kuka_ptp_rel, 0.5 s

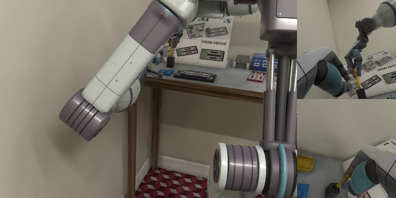R joints 110 5 -97 81 -117 43 -145, 751 318 941, 7 8 -99, 61 79 11, 0, tips 22 47 153, 24 69 155, 9 56 79. L joints 0 34 8 117 24 14 24, 609 362 908, 88 -31 -36, -41 -10 -91, 0, tips 22 -45 154, 25 -71 155, 9 -55 93. Torso joints 463. Base. Camera -817 214 1254, 92 13 -37, 15 -99 3

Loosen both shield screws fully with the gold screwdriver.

R: PTP_REL {A1 -0.28, A2 -0.03, A3 -0.15, A4 -0.12, A5 -0.31, A6 -0.20, A7 0.08}
L: GRIP(0.6)
